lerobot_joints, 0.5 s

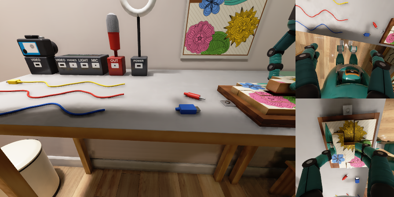R joints 80 98 -49 128 -83 84 62, 403 -313 838, 0 0 -100, -99 14 0, 46, tips 0 -32 145, 12 31 147, -12 31 147. L joints 129 52 -57 115 -64 105 8, 368 49 1020, 0 0 -100, 0 -100 0, 126, tips 0 75 145, 12 -74 147, -12 -74 147. Torso joints 359. Base. Camera 183 -6 910, 89 -6 -45, -7 -100 0
{"right_j1.pos": 80.4, "right_j2.pos": 97.7, "right_j3.pos": -49.2, "right_j4.pos": 128.4, "right_j5.pos": -83.0, "right_j6.pos": 84.2, "right_j7.pos": 61.9, "right_grip.pos": 37, "right_thumb_x.pos": 0.0, "right_thumb_y.pos": -32.1, "right_thumb_z.pos": 145.5, "right_index_x.pos": 11.5, "right_index_y.pos": 31.1, "right_index_z.pos": 146.7, "right_middle_x.pos": -11.5, "right_middle_y.pos": 31.0, "right_middle_z.pos": 146.9, "left_j1.pos": 129.0, "left_j2.pos": 52.0, "left_j3.pos": -56.9, "left_j4.pos": 115.2, "left_j5.pos": -63.9, "left_j6.pos": 105.0, "left_j7.pos": 8.3, "left_grip.pos": 100, "left_thumb_x.pos": 0.0, "left_thumb_y.pos": 75.1, "left_thumb_z.pos": 145.4, "left_index_x.pos": 11.5, "left_index_y.pos": -74.1, "left_index_z.pos": 146.5, "left_middle_x.pos": -11.5, "left_middle_y.pos": -74.1, "left_middle_z.pos": 146.5, "t1.pos": 358.9, "forward.pos": 0.0, "left.pos": 0.0, "turn_left.pos": 0.0}

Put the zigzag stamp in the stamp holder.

{"right_j1.pos": 80.1, "right_j2.pos": 97.8, "right_j3.pos": -49.3, "right_j4.pos": 128.6, "right_j5.pos": -83.3, "right_j6.pos": 83.8, "right_j7.pos": 61.9, "right_grip.pos": 25, "right_thumb_x.pos": 0.0, "right_thumb_y.pos": -18.4, "right_thumb_z.pos": 142.4, "right_index_x.pos": 11.5, "right_index_y.pos": 20.6, "right_index_z.pos": 144.8, "right_middle_x.pos": -11.5, "right_middle_y.pos": 19.4, "right_middle_z.pos": 144.8, "left_j1.pos": 129.0, "left_j2.pos": 52.0, "left_j3.pos": -56.9, "left_j4.pos": 115.2, "left_j5.pos": -63.9, "left_j6.pos": 105.0, "left_j7.pos": 8.3, "left_grip.pos": 100, "left_thumb_x.pos": 0.0, "left_thumb_y.pos": 75.2, "left_thumb_z.pos": 145.4, "left_index_x.pos": 11.5, "left_index_y.pos": -74.1, "left_index_z.pos": 146.5, "left_middle_x.pos": -11.5, "left_middle_y.pos": -74.1, "left_middle_z.pos": 146.5, "t1.pos": 358.9, "forward.pos": 0.1, "left.pos": -0.1, "turn_left.pos": 0.0}
